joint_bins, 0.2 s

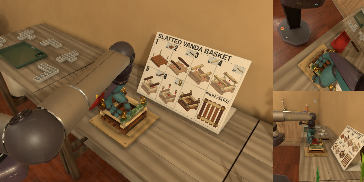R joints 65 65 92 96 -56 86 -87, 489 -106 119, 25 -39 -89, -39 80 -46, 37, tips 15 22 124, 23 75 125, 6 73 125, -10 40 62, -21 40 56. Torso joints 580. Base. Camera 189 -617 672, 46 65 -61, 81 -58 -1

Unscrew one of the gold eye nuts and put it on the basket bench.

129 114 116 129 132 105 208 97 128 128 128 128 128 128 128 128 129 128 128 129 128 128 128 128 128 128 128
